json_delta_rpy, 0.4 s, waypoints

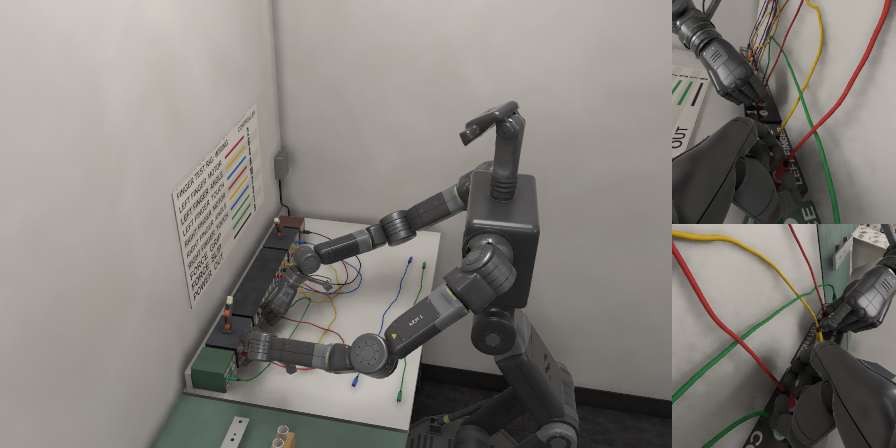R 635 15 31, 61 -14 -78, 0 98 -17, 2, tips 18 34 106, 19 58 107, 6 44 72, -10 40 64, -21 39 58. L 644 196 33, 60 -6 -80, 4 100 -5, 8, tips 21 -31 106, 19 -62 107, 6 -46 63, -10 -43 55, -22 -42 50. Base. Camera 80 1435 1296, 20 -83 -53, -97 -22 -1

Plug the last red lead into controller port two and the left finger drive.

{"right": {"position": {"x": 5.6, "y": 0.3, "z": 2.4}, "rotation": {"roll": 0.1, "pitch": -0.1, "yaw": 0.0}, "grip": 0.00, "thumb": {"thumb_x": 0.0, "thumb_y": 5.6, "thumb_z": -1.9}, "index": {"index_x": 0.8, "index_y": -6.1, "index_z": -2.0}, "middle": {"middle_x": 0.0, "middle_y": 0.0, "middle_z": -4.7}, "ring": {"ring_x": 0.1, "ring_y": -0.1, "ring_z": -4.3}, "little": {"little_x": 0.8, "little_y": 0.6, "little_z": -3.8}}, "left": {"position": {"x": -9.8, "y": -2.0, "z": -3.4}, "rotation": {"roll": -0.1, "pitch": -0.9, "yaw": 2.4}, "thumb": {"thumb_x": -2.5, "thumb_y": 0.0, "thumb_z": 0.0}, "index": {"index_x": 0.2, "index_y": 0.3, "index_z": -0.3}, "middle": {"middle_x": 0.0, "middle_y": 0.9, "middle_z": 9.1}, "ring": {"ring_x": 0.1, "ring_y": 2.5, "ring_z": 7.9}, "little": {"little_x": 0.8, "little_y": 2.1, "little_z": 6.6}}, "base": {"forward": -0.2, "left": -0.1, "turn_left": 0.0}}
